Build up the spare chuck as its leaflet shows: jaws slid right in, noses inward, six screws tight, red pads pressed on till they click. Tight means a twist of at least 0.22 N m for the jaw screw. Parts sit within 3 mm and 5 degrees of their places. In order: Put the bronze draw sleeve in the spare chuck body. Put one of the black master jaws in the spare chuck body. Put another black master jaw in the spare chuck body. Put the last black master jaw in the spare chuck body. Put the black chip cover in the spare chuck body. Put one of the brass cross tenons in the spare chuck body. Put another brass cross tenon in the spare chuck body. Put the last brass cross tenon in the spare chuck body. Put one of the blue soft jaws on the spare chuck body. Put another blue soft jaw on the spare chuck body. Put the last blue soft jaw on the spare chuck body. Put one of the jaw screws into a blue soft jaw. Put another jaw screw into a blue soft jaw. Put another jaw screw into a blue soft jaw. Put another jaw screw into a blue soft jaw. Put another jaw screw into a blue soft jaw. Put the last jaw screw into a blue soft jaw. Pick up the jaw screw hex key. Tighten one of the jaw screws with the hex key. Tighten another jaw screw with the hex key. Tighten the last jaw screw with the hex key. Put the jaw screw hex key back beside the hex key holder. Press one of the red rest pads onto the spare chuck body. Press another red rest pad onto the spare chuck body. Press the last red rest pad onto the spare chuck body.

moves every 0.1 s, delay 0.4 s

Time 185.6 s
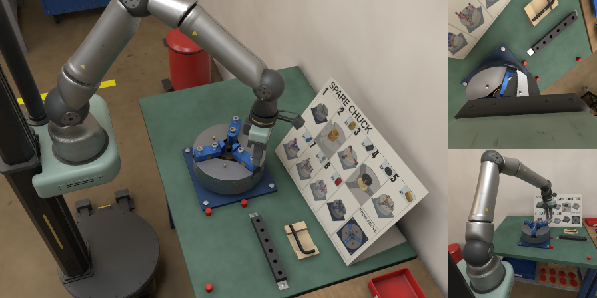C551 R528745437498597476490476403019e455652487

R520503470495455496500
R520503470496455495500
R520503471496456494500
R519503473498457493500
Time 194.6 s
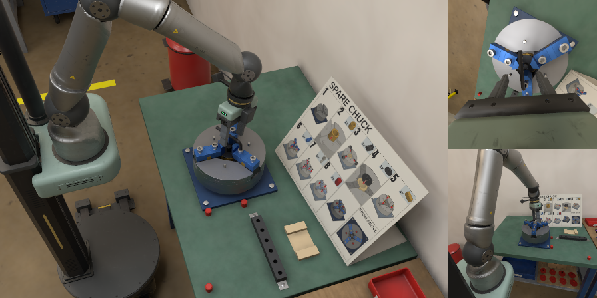C551 R509745460495600494567508574073e435639468

R538501517
R546501501
R543501478500499500500
R527500460
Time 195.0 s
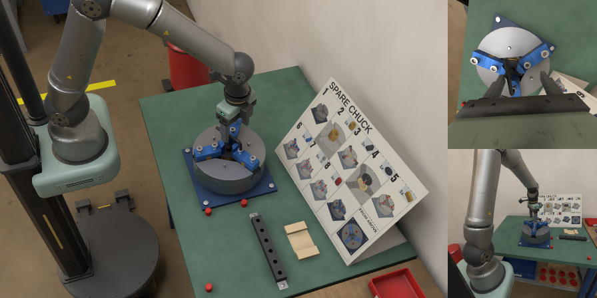C551 R515746471500600500567500574076e439641469

R502500451
R477500457
R457500477
R452500502
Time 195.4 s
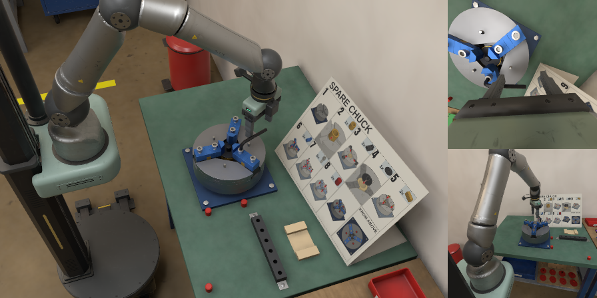C551 R532746467499600500566501575076e452648466

R460499528500499500500
R480500544
R507501548
R530501537
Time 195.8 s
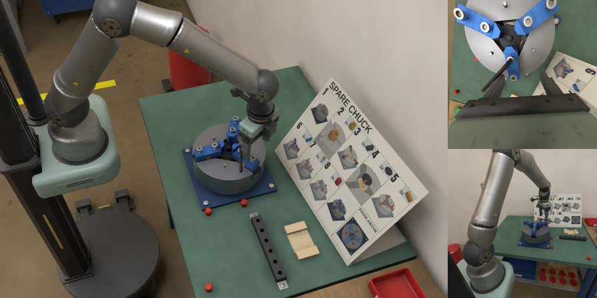C551 R523746453500600500566500575076e445644462

R546501515500499500500
R547501490
R533501465
R511500453
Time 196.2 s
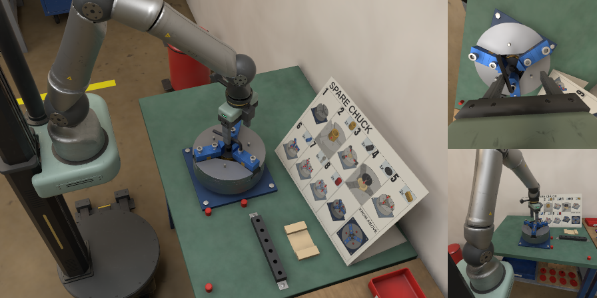C551 R517746471500600500566500576076e441642468

R483499455
R463500470
R452500494500499500500
R456500520
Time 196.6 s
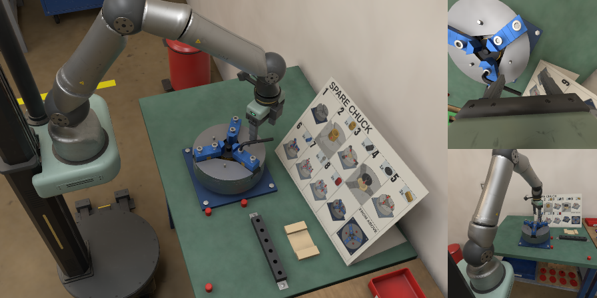C551 R533747463500600500565500576076e451648463

R474500541
R498500549
R525501542e521509514
R542501523500499501500
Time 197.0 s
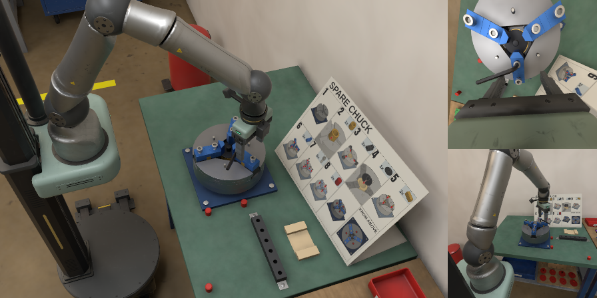C551 R517747455500600500564500576076e438641463

R549501496500499500500
R539500471
R517500454
R491500452
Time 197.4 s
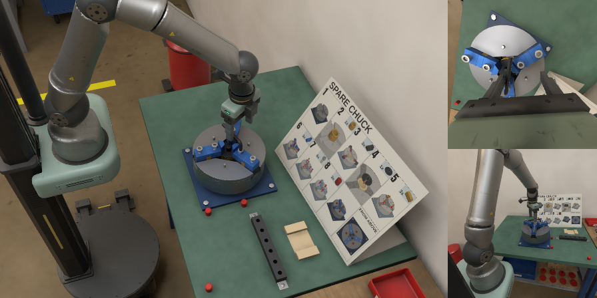C551 R520746473500600500564500577076e444643469

R467500464500499499500
R454500486
R454500515
R467500536
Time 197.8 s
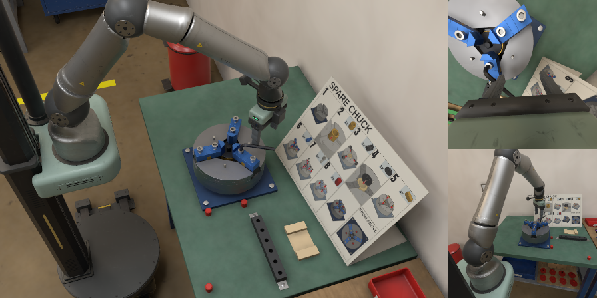C551 R532747459500600500564500577076e450648462

R492500548
R517500545500499501500
R539501528
R548501504
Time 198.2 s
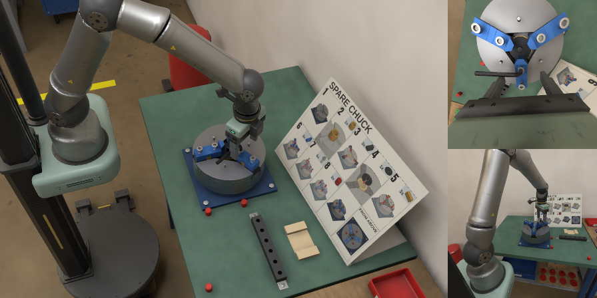C551 R516747456501600500563500578076e439641463

R543501478
R525500459
R498500451
R474500459500499499500
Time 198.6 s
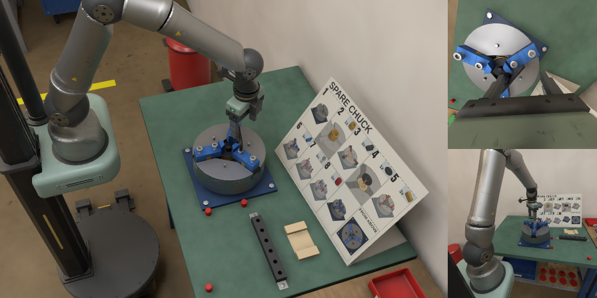C551 R524747473500600500562500578076e447645468

R456500480
R452500503
R463500521
R479500529
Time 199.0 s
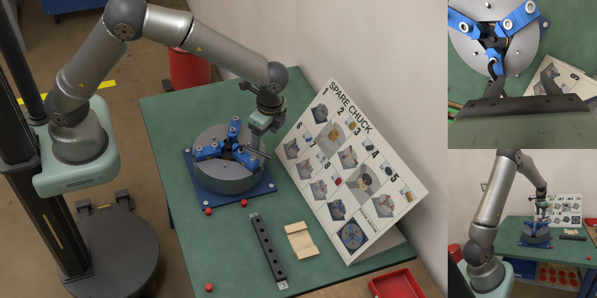C551 R530747456500600500562500578076e448646461

R493500529500499501500
R501500523
R505500514
R505500505
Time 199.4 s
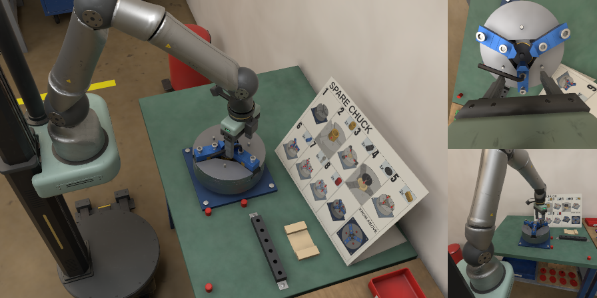C551 R512747459501600500562500579076e436639465

R503500495
R502501485500500500490
R503501476
R503501474500500500466
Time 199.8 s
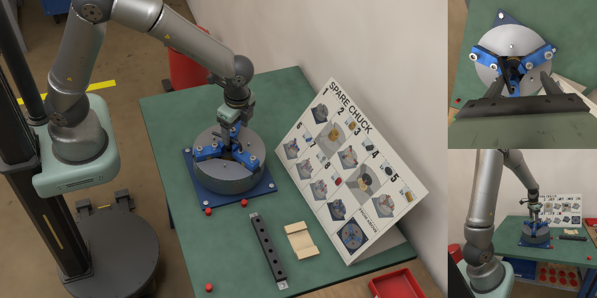C551 R513747467500600500561500579076e437640466

R502500481
R501500490500500500486
R501500496
hold
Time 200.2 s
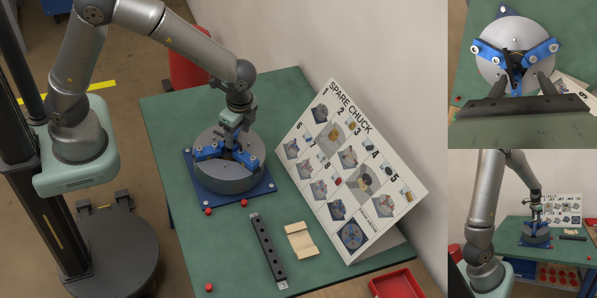C551 R514748460500600500561500579052e438641463

hold
hold
hold
hold
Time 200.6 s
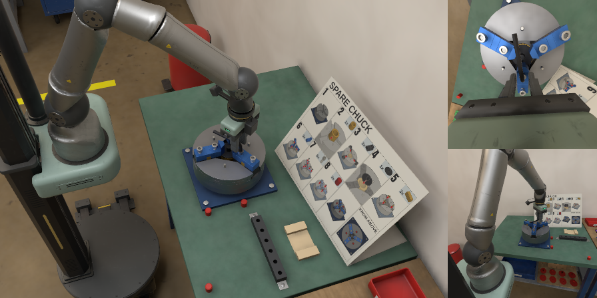C551 R515747456500600500561500579026e438641462

hold
R500500500500498500500
R500500500500496500500
R500500500500496500500
R500500501500497500500
R500500501500498500500
hold
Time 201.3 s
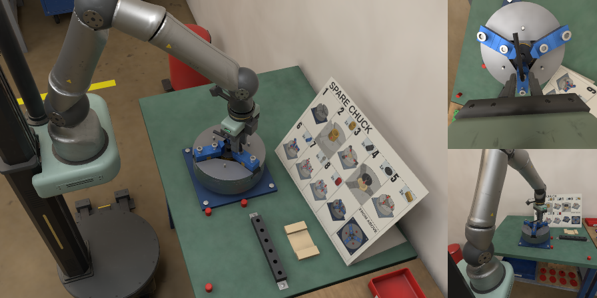C551 R515747456500600500559500581026e438641462

hold
R500500500500500500474
hold
hold
